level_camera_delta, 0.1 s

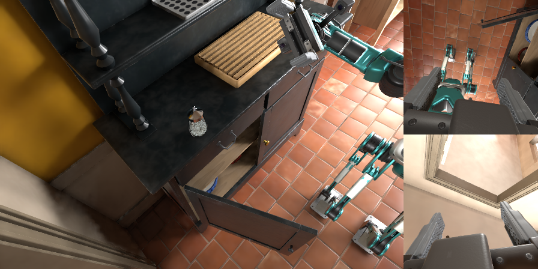R 121 272 388, -51 -56 -65, 34 55 -76, 94. L 361 412 174, 0 100 0, -69 0 73, 94. Camera 1629, -11 83 55, 99 13 0

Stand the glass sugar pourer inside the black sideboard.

R478482500465511492500 L500500500500500500500
